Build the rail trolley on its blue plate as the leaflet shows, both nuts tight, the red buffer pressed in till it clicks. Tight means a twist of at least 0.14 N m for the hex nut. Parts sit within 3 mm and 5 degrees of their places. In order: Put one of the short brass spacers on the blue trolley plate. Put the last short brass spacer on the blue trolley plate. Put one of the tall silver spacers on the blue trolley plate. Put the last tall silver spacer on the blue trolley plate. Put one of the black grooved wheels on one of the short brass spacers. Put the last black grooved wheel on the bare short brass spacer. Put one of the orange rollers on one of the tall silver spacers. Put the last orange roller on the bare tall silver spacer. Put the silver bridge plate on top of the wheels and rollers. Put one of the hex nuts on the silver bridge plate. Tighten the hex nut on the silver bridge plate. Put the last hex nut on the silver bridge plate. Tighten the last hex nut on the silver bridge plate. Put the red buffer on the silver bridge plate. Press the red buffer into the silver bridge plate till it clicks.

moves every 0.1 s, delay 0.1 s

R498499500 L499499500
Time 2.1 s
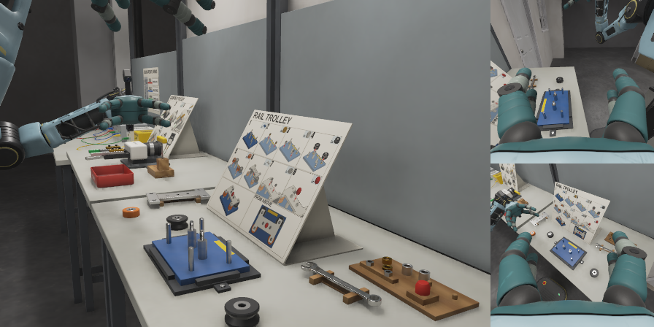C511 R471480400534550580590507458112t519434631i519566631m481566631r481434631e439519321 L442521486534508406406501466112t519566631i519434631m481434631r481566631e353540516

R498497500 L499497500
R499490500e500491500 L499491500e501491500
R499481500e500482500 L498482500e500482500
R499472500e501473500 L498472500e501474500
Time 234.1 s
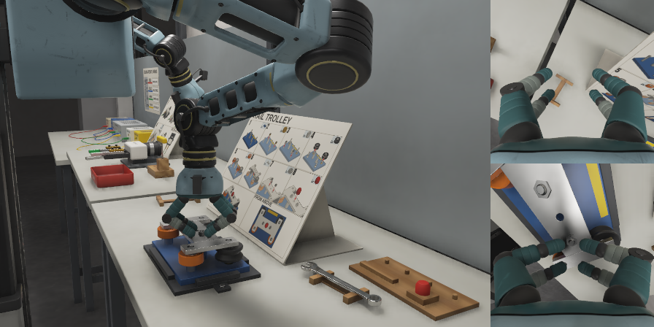C511 R481572440502600491598500520017t519484609i519516609m481515609r481484609e527488392 L470533558530588535576500434056t519536631i519464631m481464631r481536631e385449539

R509499506500427500500
R508499508500427500500
R506499509499426500500
R503499509499426500500
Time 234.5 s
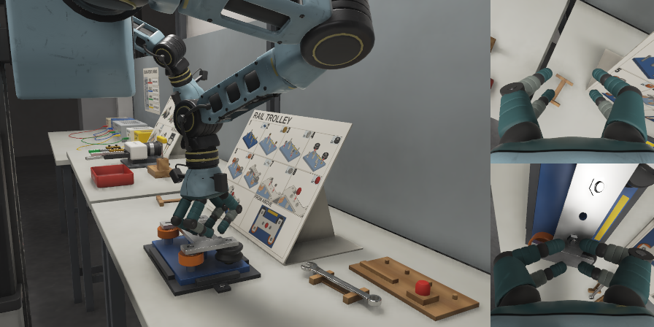C511 R484572442508600496551499586017t519484609i519516609m481515609r481484609e527480398 L470533558530588535576500434056t519536631i519464631m481464631r481536631e385449539

R500499510500426500500
R497499511500427500500
R495500509500433500500
R495500508500441500500
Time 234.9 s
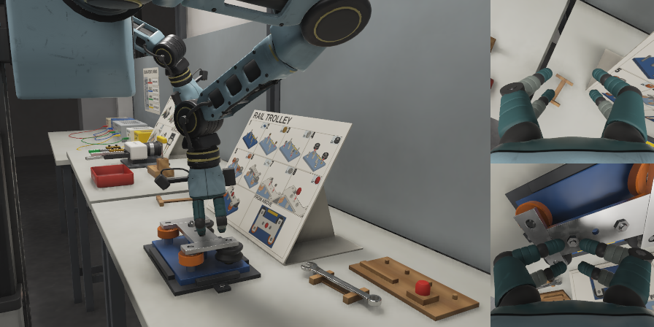C511 R484572446509600503469500595017t519484609i519516609m481515609r481484609e526473403 L470533558530588535576500434056t519536631i519464631m481464631r481536631e385449539

R496500504500458500500
hold
hold
hold
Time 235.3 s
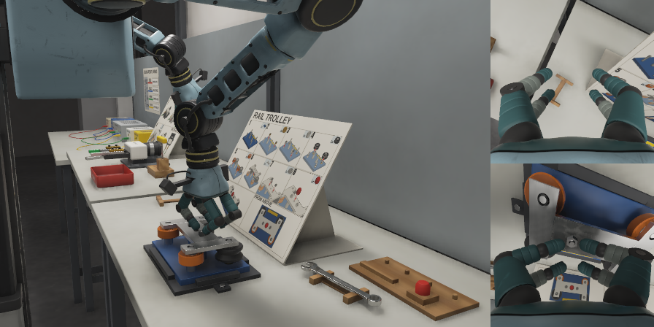C511 R483572448506600506430500572017t519484609i519516609m481515609r481484609e525470405 L470533558530588535576500434056t519536631i519464631m481464631r481536631e385449539

hold
Rt500504500i500496500m500497500r500503500
Rt500505500i500495500m500495500r500505500
Rt500505500i500495500
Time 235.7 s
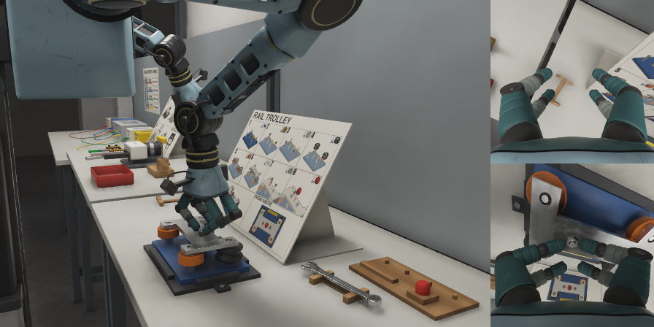C511 R483572448506600506430500571011t519487609i519514609m481513609r481486609e525470405 L470533558530588535576500434056t519536631i519464631m481464631r481536631e385449539

Rt500505500i500495500m500495500r500505500
Rt500505500i500495500m500495500r500505500
Rt500499500i500500499m500495500r500505500
Rt500499499i500501499m500495500r500505500
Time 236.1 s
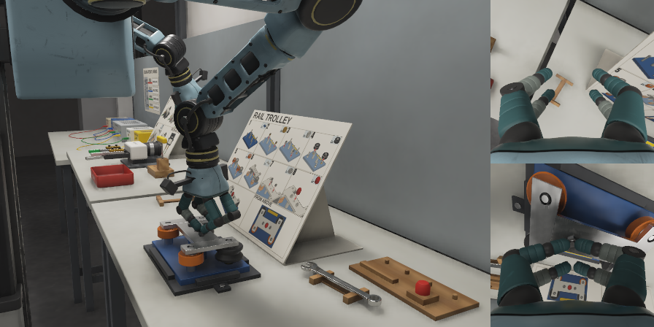C511 R483572448506600506430500571004t519490610i519510610m481508609r481491609e525470405 L470533558530588535576500434056t519536631i519464631m481464631r481536631e385449539

Rt500502499i500498499m500500499r500500499
Rt500504498i500495498m500498498r500502498
R501500498500513500500m500498497r500502497
R502500496500530500500t500504498
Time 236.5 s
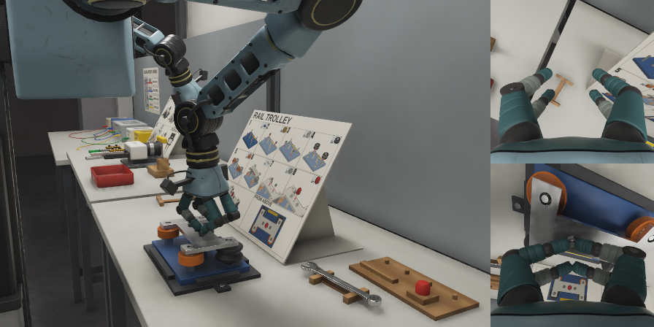C511 R483572448506600506430500572004t519490609i519510609m481507608r481493608e525470405 L470533558530588535576500434056t519536631i519464631m481464631r481536631e385449539

R504501493500549500500i500494497m500497498r500503498
R503501489500562500500t500505497i500494496m500497498r500503498
R502501488500570499500m500496498r500504498
R500501487500574499500
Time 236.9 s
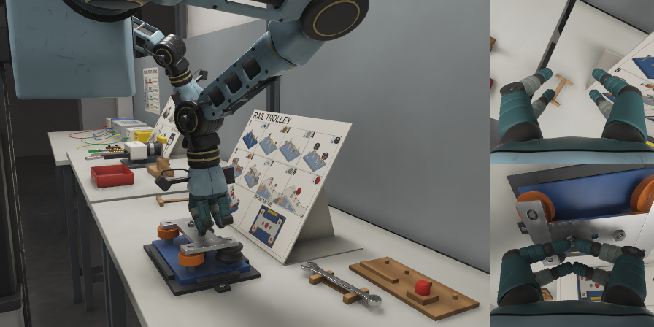C511 R484572446508600502477500597003t519490609i519510609m481506608r481494608e526474403 L470533558530588535576500434056t519536631i519464631m481464631r481536631e385449539

R497501486500575499500
R495501486500575499500
R492501488500575500500
R491501489500574500500
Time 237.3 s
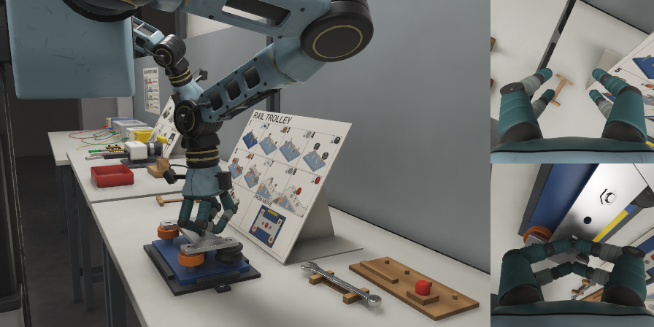C511 R484572442507600495558500582003t519491609i519510609m481506608r481494608e527481398 L470533558530589535576500434056t519536631i519464631m481464631r481536631e385449539

R489501492500574500500
R488501494500574500500
R487501496500575500500
R487501499500575500500
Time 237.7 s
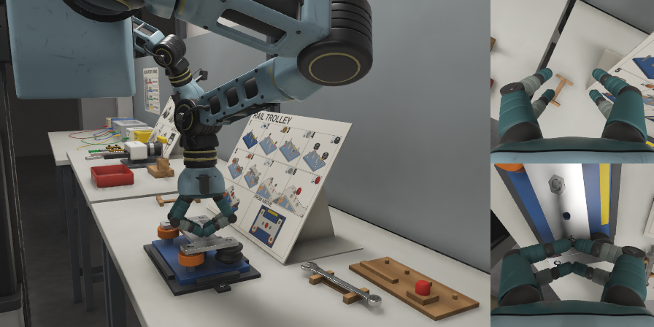C511 R480572440500600491600500500003t519491609i519510609m481506608r481494608e527491391 L470533558530589535576500434056t519536631i519464631m481464631r481536631e385449539

R488501501499575500500
R488501504499574500500
R490501506500574500500
R492501507500574500500
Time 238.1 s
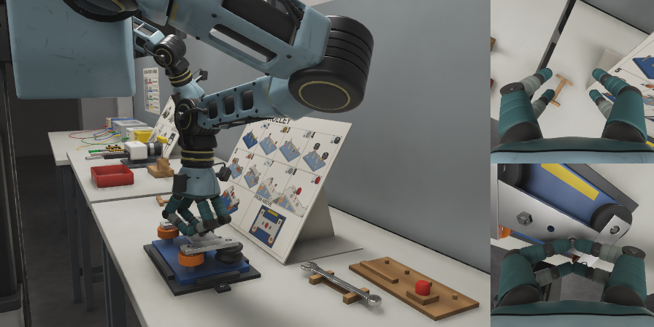C511 R476572441494600493573500432003t519491609i519510609m481506608r481494608e525497387 L470533558530589535576500434056t519536631i519464631m481464631r481536631e385449539

R494501508500575500500i500493495m500496497r500504497
R496501509500575500500
R499501509500575500500
R501501509500574500500
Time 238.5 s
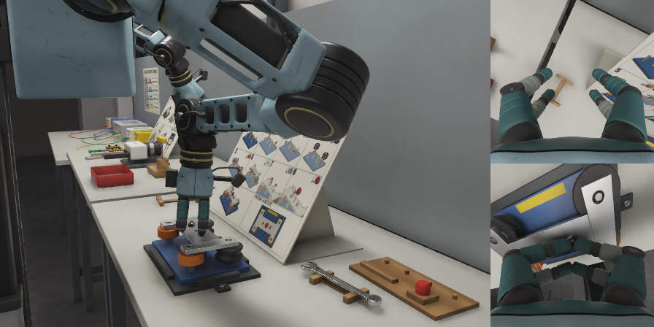C511 R475572445491600501487499401003t519491609i519510609m481506608r481494608e521507381 L470533558530589535576500434056t519536631i519464631m481464631r481536631e385448539

R504501508500575500500
R506501507500575500500
R507501505501575500500
R509501504501575500500
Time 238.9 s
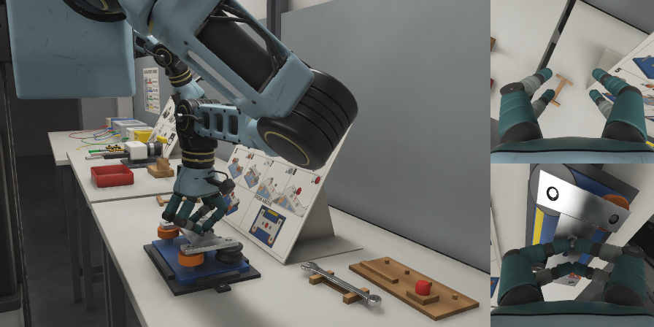C511 R477572449495600507417499444003t519491609i519510609m481506608r481494608e515515377 L470533558530589535576500434056t519536631i519464631m481464631r481536631e385448539

R510501502501575500500
R510501499500575500500
R510502497500575499500
R510501494500574499500e476519492
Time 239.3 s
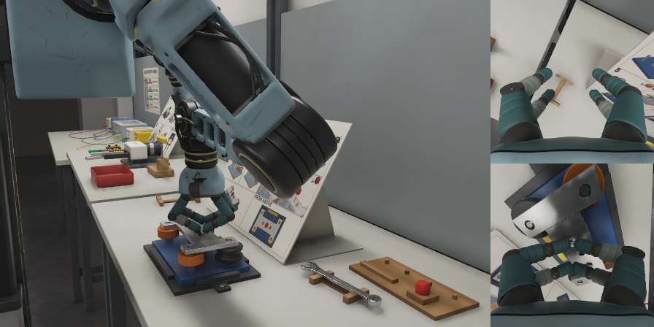C511 R480572450501600509401499515003t519491609i519510609m481506608r481494608e510520374 L470533558530588535576500434056t519536631i519464631m481464631r481536631e385449539

R508501493500569499500
R507501492500561500500
R504500493500543500500
R502500495500524500500
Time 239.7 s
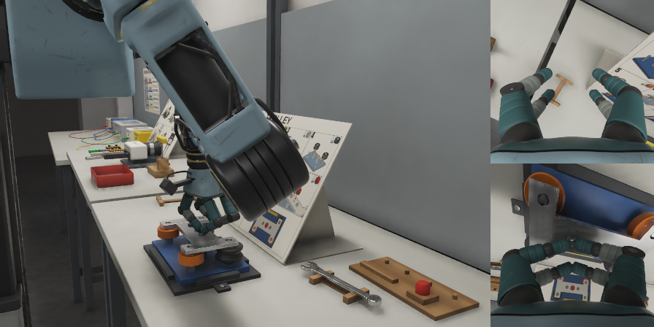C511 R484572448507600505443500583003t519491609i519510609m481506608r481494608e500527371 L470533558530588535576500434056t519536631i519464631m481464631r481536631e385449539

hold
hold
hold
Rt500504498i500494496m500497498r500503498
Rt500502499i500497498m500499499r500501499
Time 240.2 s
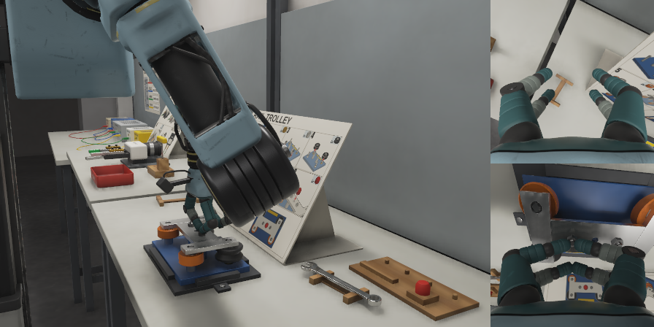C511 R484572447507600504450500587003t519491609i519510609m481506608r481494608e499528371 L470533558530588535576500434056t519536631i519464631m481464631r481536631e385449539

Rt500499500i500501500m500501500r500499500
Rt500497500i500503500m500503500r500497500
Rt500494500i500505500m500505500r500495500
Rt500494500i500507500m500508500r500492500
Ri500504500m500507501r500493501
hold
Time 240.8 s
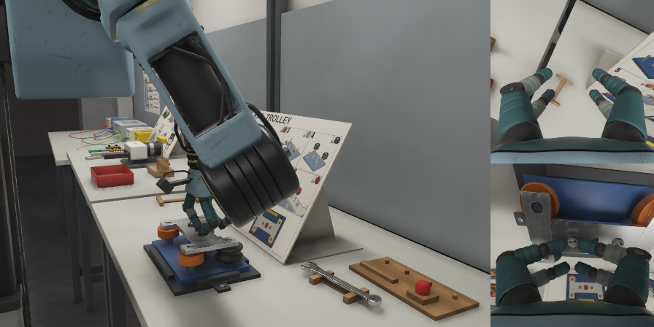C511 R484573447507600504450500587014t519485609i519515609m481512608r481488608e499528371 L470533558530588535576500434056t519536631i519464631m481464631r481536631e385449539

R499500500501499499500
R498500501501487499500
R496500503500470500500
R494500505500451500500
